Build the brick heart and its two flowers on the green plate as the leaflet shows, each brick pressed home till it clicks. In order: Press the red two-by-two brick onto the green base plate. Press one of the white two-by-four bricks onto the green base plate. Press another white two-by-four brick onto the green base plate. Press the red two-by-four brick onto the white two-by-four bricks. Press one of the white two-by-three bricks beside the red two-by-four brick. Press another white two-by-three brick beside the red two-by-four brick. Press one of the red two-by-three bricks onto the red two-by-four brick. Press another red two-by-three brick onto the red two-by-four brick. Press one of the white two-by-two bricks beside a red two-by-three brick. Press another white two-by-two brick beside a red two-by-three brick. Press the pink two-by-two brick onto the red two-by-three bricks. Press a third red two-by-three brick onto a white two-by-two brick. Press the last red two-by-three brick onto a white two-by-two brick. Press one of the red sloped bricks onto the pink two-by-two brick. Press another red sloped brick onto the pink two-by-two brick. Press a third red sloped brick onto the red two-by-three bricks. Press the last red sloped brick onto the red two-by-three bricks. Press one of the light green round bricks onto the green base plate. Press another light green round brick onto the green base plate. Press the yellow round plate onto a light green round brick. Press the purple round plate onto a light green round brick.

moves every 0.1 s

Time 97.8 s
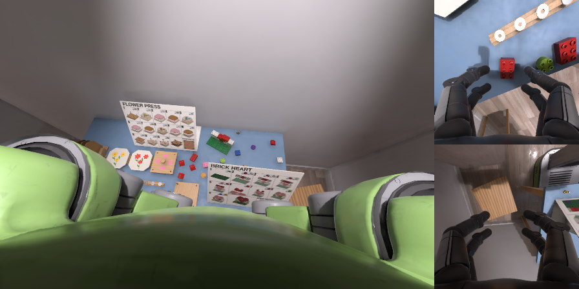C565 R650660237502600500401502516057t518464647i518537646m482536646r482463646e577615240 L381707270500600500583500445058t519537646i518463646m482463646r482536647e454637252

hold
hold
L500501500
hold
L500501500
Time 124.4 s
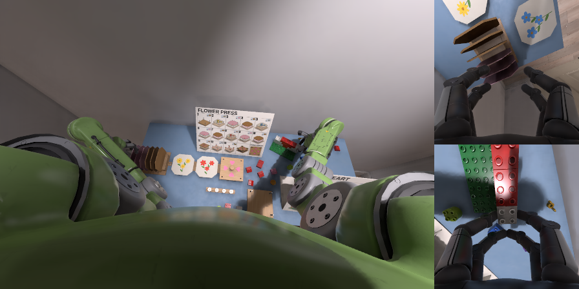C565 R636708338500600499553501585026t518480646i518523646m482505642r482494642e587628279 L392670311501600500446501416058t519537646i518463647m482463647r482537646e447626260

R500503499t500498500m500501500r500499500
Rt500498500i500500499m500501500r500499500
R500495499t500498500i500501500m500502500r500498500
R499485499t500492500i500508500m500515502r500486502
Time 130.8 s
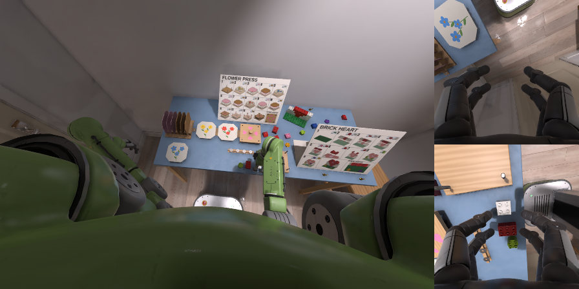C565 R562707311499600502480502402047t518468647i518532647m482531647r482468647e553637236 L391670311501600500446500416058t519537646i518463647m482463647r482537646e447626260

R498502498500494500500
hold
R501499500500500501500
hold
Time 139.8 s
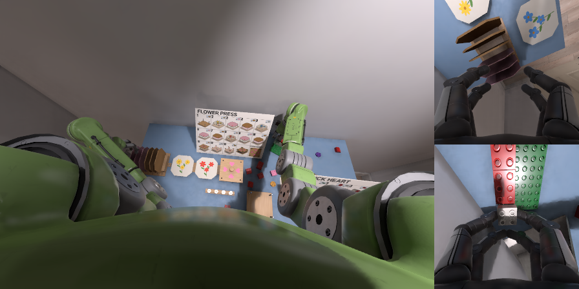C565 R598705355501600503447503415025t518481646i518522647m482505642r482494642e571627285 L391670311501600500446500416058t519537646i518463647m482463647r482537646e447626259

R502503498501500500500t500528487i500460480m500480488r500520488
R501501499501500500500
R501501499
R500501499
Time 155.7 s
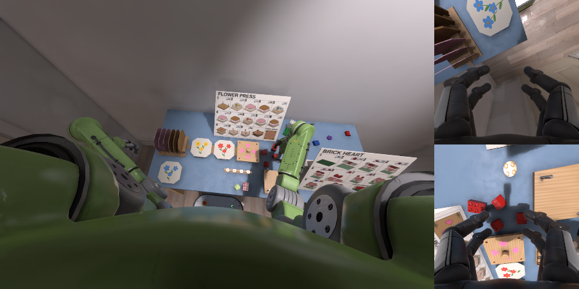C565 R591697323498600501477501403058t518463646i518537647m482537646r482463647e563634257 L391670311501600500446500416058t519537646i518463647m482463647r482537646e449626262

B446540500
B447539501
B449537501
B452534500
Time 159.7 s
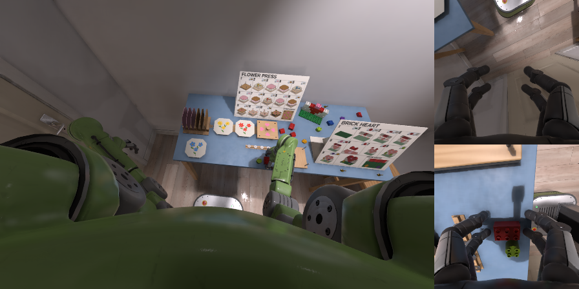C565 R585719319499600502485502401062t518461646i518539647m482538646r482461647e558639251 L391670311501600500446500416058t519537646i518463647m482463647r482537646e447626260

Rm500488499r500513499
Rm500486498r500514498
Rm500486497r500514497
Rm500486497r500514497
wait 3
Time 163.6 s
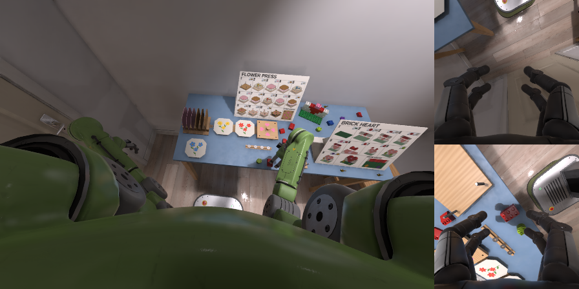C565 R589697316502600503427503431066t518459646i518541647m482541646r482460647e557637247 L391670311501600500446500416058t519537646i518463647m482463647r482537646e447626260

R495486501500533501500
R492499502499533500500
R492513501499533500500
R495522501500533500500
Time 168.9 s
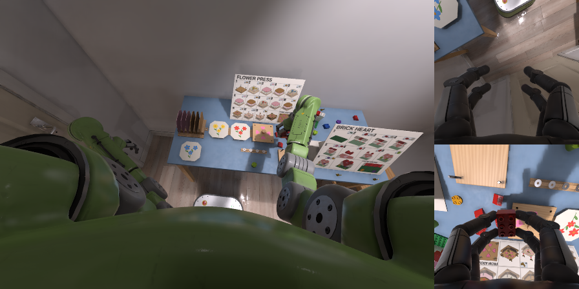C565 R602689354502600501400502497027t518478646i518521646m482521646r482479646e573627283 L392670311501600500446501416058t519537646i518463647m482463647r482537646e448626260

B535458500
B538454501
B540451501
B542449501
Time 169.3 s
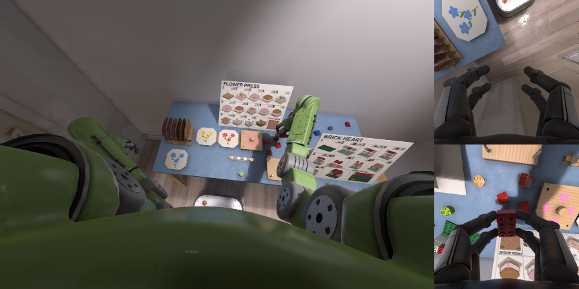C565 R601690354502600501400502497027t518478646i518521646m482521646r482479646e572627282 L391670311501600500446500416058t519537646i518463647m482463647r482537646e447626260

B544448501
B544447501
B543447501
B542449501
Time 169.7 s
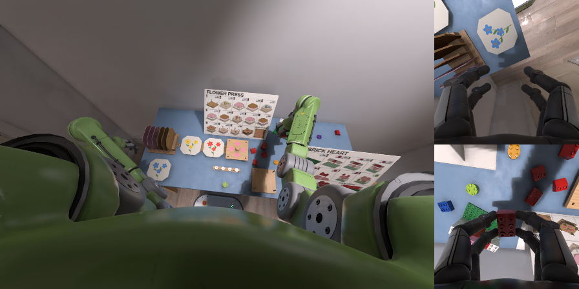C565 R601690354502600501400502497027t518478646i518521646m482521646r482479646e572627282 L391670311501600500446500416058t519537646i518463647m482463647r482537646e447626259

B540452501
B537456501
B532461501
B528466500
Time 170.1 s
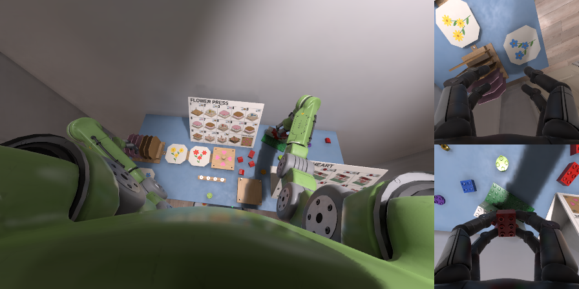C565 R600690353502600501400502497027t518478646i518521646m482521646r482479646e570627281 L391669310501600500446500416058t519537646i518463647m482463647r482537646e445626258

B524471500
B519477501
B512485501
B506492500
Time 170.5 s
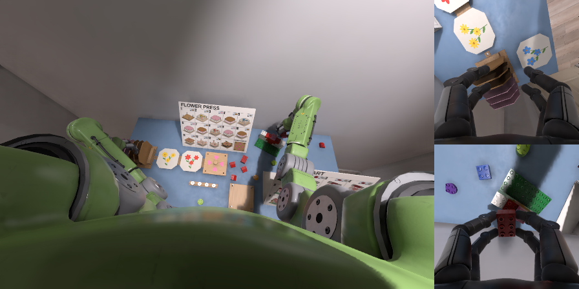C565 R600690353502600501400502497027t518478646i518521646m482521646r482479646e571627281 L391669310501600500446500416058t519537646i518463647m482463647r482537646e446626259

hold
hold
hold
hold
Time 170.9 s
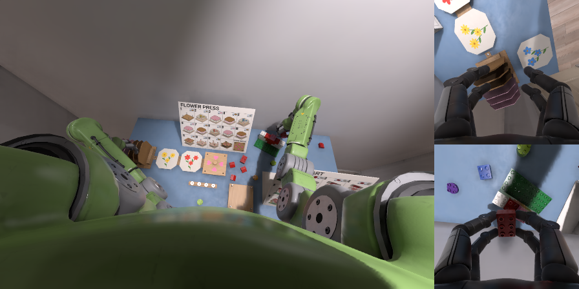C565 R601689354502600501400502497027t518478646i518521646m482521646r482479646e572627282 L391670311501600500446501416058t519537646i518463647m482463647r482537646e447626259

hold
hold
hold
hold
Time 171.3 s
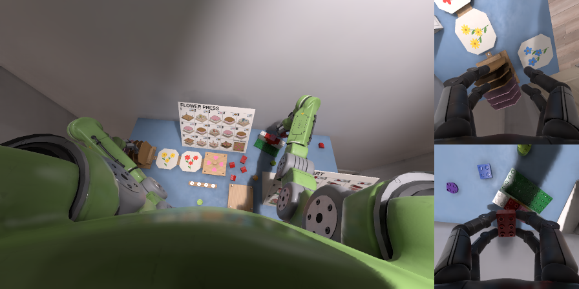C565 R600690354502600501400502497027t518478646i518521646m482521646r482479646e571627282 L391670311501600500446500416058t519537646i518463647m482463647r482537646e446626259

hold
R499499497500493500500
R500499495500486500500
R501501493500479500500
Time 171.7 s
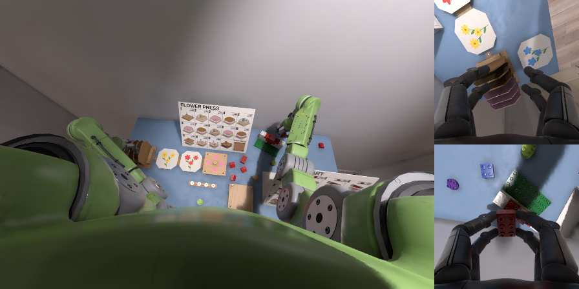C565 R601690353502600501401502487027t518478646i518521646m482521646r482479646e572627281 L391670311501600500446500416058t519537646i518463647m482463647r482537646e447626260

R501503492500473500500
R501503491500470500500
R501503490500469500500
R500504492500469500500
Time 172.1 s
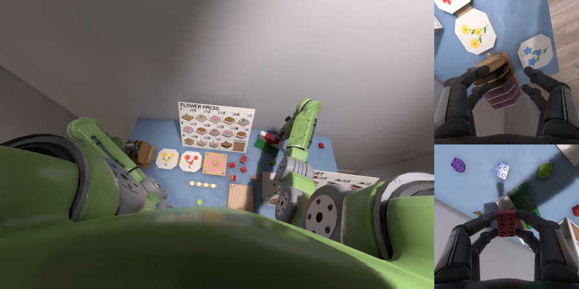C565 R601691349501600502416502446027t518478646i518521646m482521646r482479646e571628278 L391670311501600500446500416058t519537646i518463647m482463647r482537646e447626259

R500506493500470500500
R500507495500473500500
R499510497500478500500
R499514499500488500500
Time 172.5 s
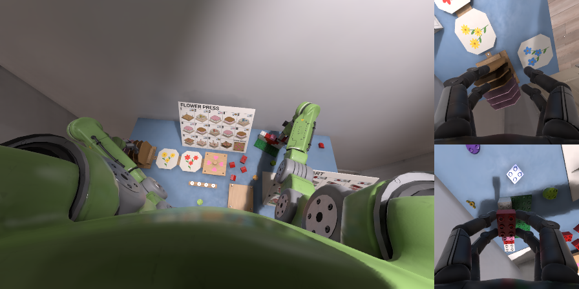C565 R601695346500600502444502417027t518478646i518521646m482521646r482479646e571629277 L391670311501600500446500416058t519537646i518463647m482463647r482537646e447626260

R500516499
R500511499
R500503499501500499500
hold
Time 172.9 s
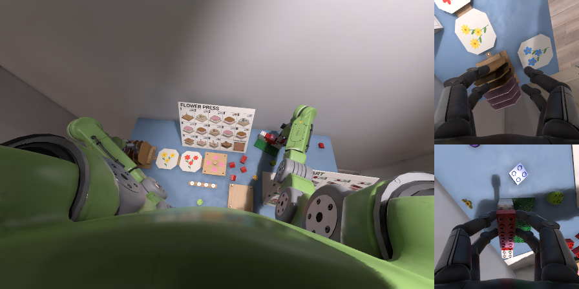C565 R601699346500600502447502415027t518478646i518521646m482521646r482479646e571629277 L391670311501600500446500416058t519537646i518463647m482463647r482537646e447626259

hold
R497501502t500510497i500484494m500484494r500516494
R494504504t500518493i500473488m500473488r500527488
R495504504t500524490i500466483m500466483r500535483
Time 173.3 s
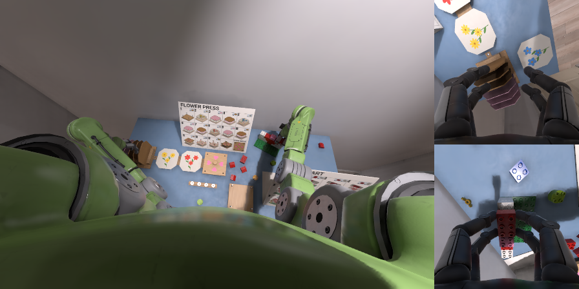C565 R600700347501600502447502415026t518478646i518520646m482521646r482479646e570629278 L391670311501600500446500416058t519537646i518463647m482463647r482537646e447626260

R498503502i500466483m500466483
R500502500r500535483
hold
R500500498
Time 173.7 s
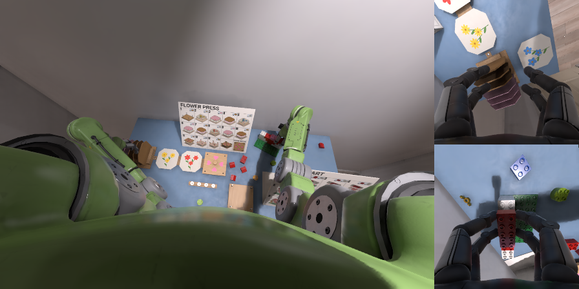C565 R599702348501600502447502415025t518479646i518520646m482521646r482480646e570629278 L391670311501600500446500416058t519537646i518463647m482463647r482537646e447626259

R500501499
hold
hold
hold
R500500499500501500500
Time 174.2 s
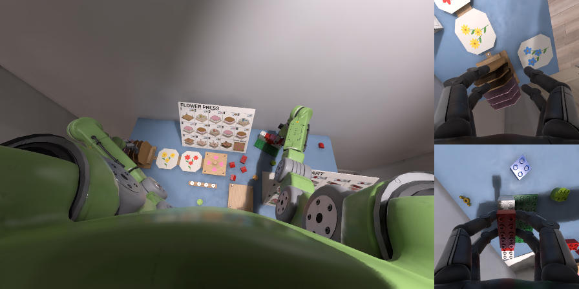C565 R599702348501600502447502415025t518479646i518520646m482521646r482480646e570629279 L391670311501600500446500416058t519537646i518463647m482463647r482537646e447626260

R500501499
R501503499
R500506499
R500509498
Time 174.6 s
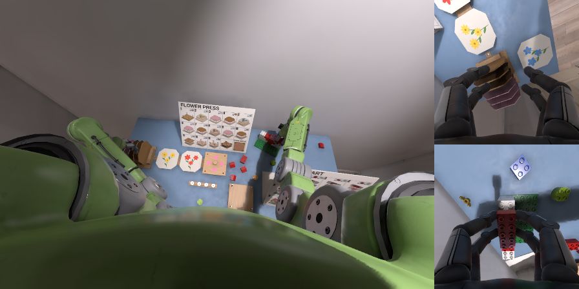C565 R600702349501600503446503416025t518479646i518520646m482521646r482480646e571629279 L391670311501600500446501416058t519537646i518463647m482463647r482537646e447626260

R500511498
R501513498
R501512498
hold
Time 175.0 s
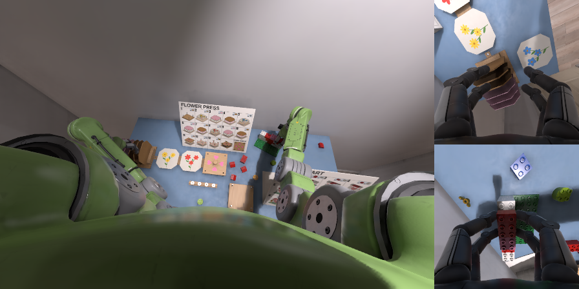C565 R600703349501600503446503416025t518480646i518521646m482521645r482480645e571629280 L392670312501600500446501416058t519537646i518463647m482463647r482537646e447626261

hold
R501509498t500512495i500482493m500481493r500518493
R500506498t500501500i500499500m500499500r500501500
R500505498t500499500i500501500m500501500r500499500
R500503498t500499500i500501500m500501500r500499500
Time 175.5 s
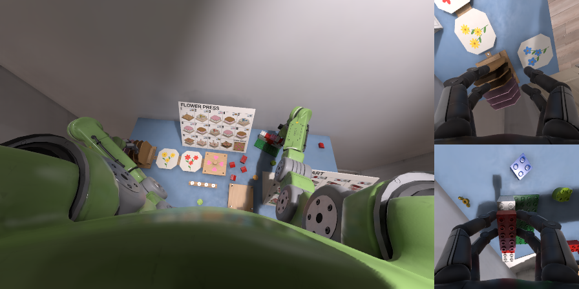C565 R600703349501600503446503416028t518478646i518523646m482523646r482478646e571630279 L391670311501600500446500416058t519537646i518463647m482463647r482537646e447626260

Rt500498500i500501500m500501500r500499500
R500497498t500498500i500502500m500501500r500498500
R500485498t500491500i500509500m500508500r500490500
R498473498500502500500t500487500i500513500m500513500r500485500
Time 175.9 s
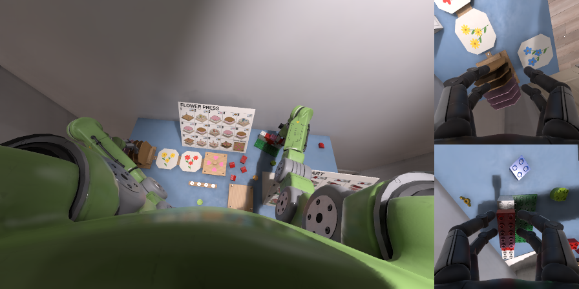C565 R599700348501600502446503416041t518471646i518528646m482528646r482472646e570630278 L391669311501600500446500416058t519537646i518463647m482463647r482537646e447626259

R487466493500513500500r500488500
R473466486500524501500
R460472480500530501500t500498501m500502501r500498501
R453481476499533501500i500501501
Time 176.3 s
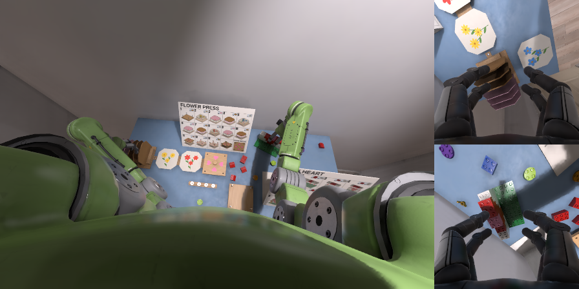C565 R586687342502600503419503441057t518463646i518536646m482537646r482463647e564631270 L391670311501600500446500416058t519537646i518463647m482463647r482537646e447626259

R449490474499533501500
R447496474499533501500
R446504474499533501500
R448512475499533502500
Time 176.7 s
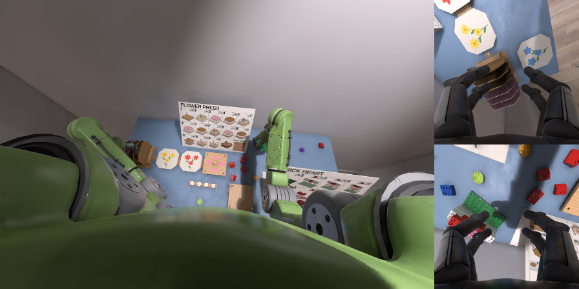C565 R563686332503600502401503487058t518463647i518537647m482537647r482463647e557635257 L391670311501600500446500416058t519537646i518463647m482463647r482537646e447626260

R452523476499533502500
R457532478499532501500
R467537482500529501500
R478537487500525501500
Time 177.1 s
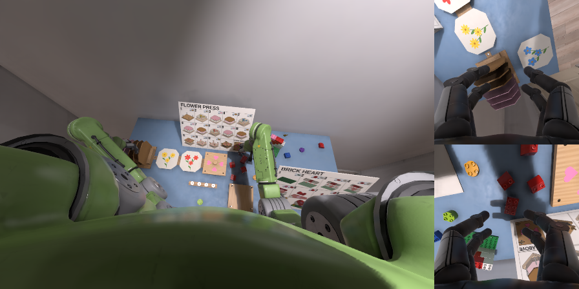C565 R547700325503600500405503532058t518463647i518537647m482537647r482463647e554640247 L391670311501600500446500416058t519537646i518463647m482463647r482537646e447626260

R487531492500520502500
R495524496501514501500
R499513498501507501500
hold
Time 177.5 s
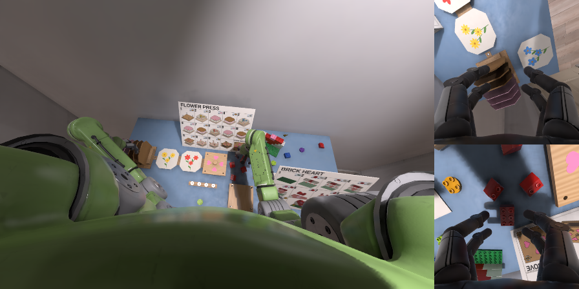C565 R545708323502600500412501548058t518463647i518537647m482537647r482463647e554642245 L391670311501600500446500416058t519537646i518463647m482463647r482537646e447626260

hold
hold
R500506501500500499500t500505500i500495500m500495500r500505500
R500512503t500507499i500490498m500490498r500510498
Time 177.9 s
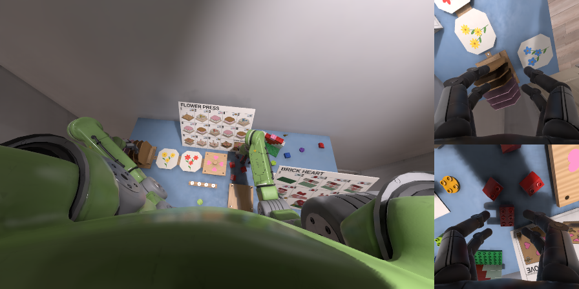C565 R545709324502600500412502548056t518464647i518536647m482536647r482464647e554642246 L391670311501600500446500416058t519537646i518463647m482463647r482537646e447626260

R500516502t500502500i500498500m500498500r500502500
R501517501t500505499i500493499m500493499r500507499
R501515500t500500501i500501500m500502500r500499500
R501510500t501500500i500501500m500501500r500499500
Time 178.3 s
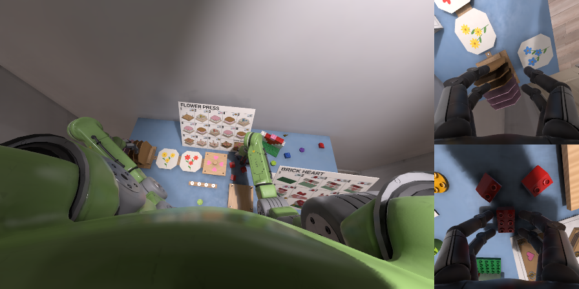C565 R545717325502600500412502548044t518469647i518530646m482530646r482470646e553643247 L391670311501600500446500416058t519537646i518463647m482463647r482537646e447626260

R500504499t500498500
hold
hold
R501500499
Rt500503500i500498500m500498500r500502500
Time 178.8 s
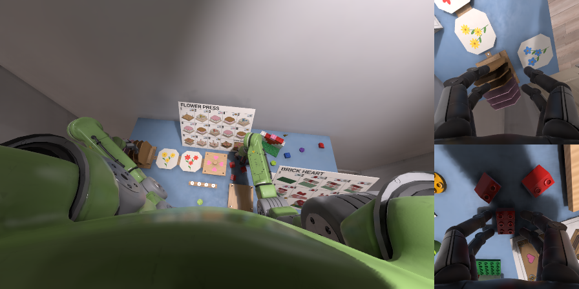C565 R545718325502600500412502547047t518468646i518531646m482531646r482469646e553643248 L391670311501600500446500416058t519537646i518463647m482463647r482537646e447626260

R501502498t500508500i500492500m500492500r500508500
R501503497t500512500i500489500m500489500r500511500
Rt500512500i500489500m500489500r500511500
Rt500511500i500489500m500489500r500511500
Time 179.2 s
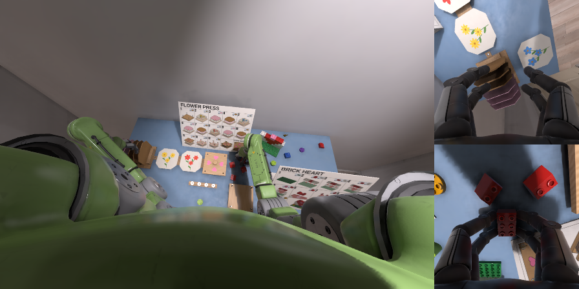C565 R545719324502600500412502547030t518478647i518523646m482523646r482477646e553643247 L391670311501600500446500416058t519537646i518463647m482463647r482537646e447626260

Rt500501499i500497499m500497499r500502499
R500498499t500504497i500492497m500492497r500507497
R500489500t500508495i500486494m500487494r500512494
R500477500500499500500t500509497i500488496r500512496
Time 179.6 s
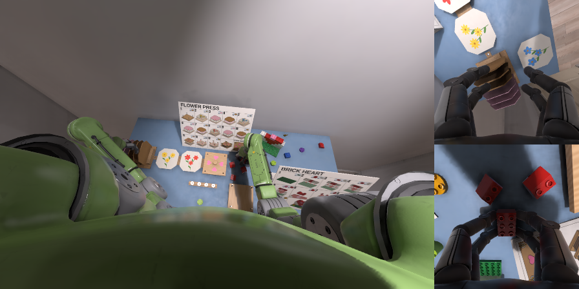C565 R545717324502600500412502548027t518478646i518522646m482521646r482478646e553643247 L391670311501600500446500416058t519537646i518463647m482463647r482537646e447626260

R501469501500492500500m500489496
R504464503500484500500
R510461510500477500500
R517461517500472500500
